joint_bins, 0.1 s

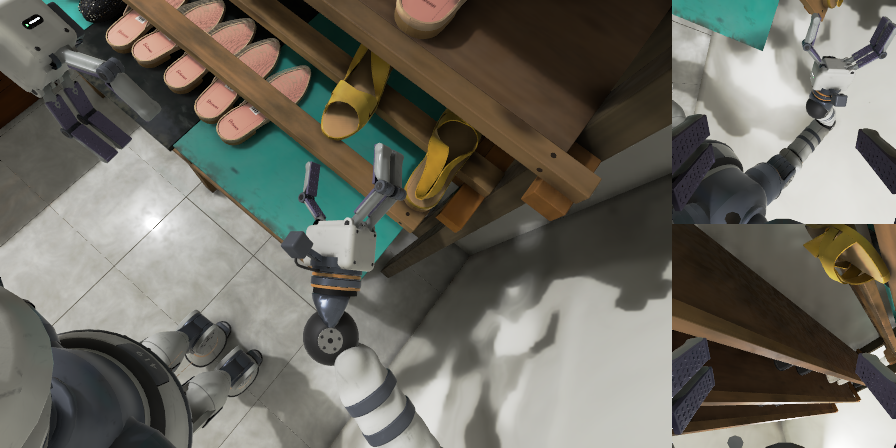R joints 108 55 93 131 -2 41 47, 488 -59 283, 81 57 14, -31 62 -72, 120. L joints 140 62 95 102 -31 -76 77, 324 128 332, 5 -81 -58, 37 -52 77, 120. Torso joints 422. Camera 296 -158 726, 24 11 -96, 64 -76 7

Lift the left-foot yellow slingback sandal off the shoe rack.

120 128 131 122 109 116 130 255 123 127 130 126 126 127 111 255 128
